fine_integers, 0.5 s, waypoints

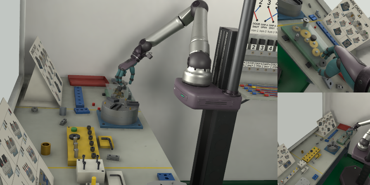R 356 -274 72, -1 0 -100, 96 28 -1, 44, tips 15 17 124, 24 77 125, 6 76 126, -10 40 66, -21 39 60. Base. Camera 806 1627 631, -26 -92 -30, -97 23 11
35566,-27390,7226,-18792,-25066,172,4439,1457,1724,12404,2366,7680,12533,603,7646,12559,-963,4040,6596,-2137,3911,6000,0,0,0

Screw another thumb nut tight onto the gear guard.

35625,-27777,7207,-3719,-31130,-2,4477,1455,1696,12407,2377,7710,12533,603,7663,12564,-971,4069,6570,-2128,3947,5924,2,-1,-1
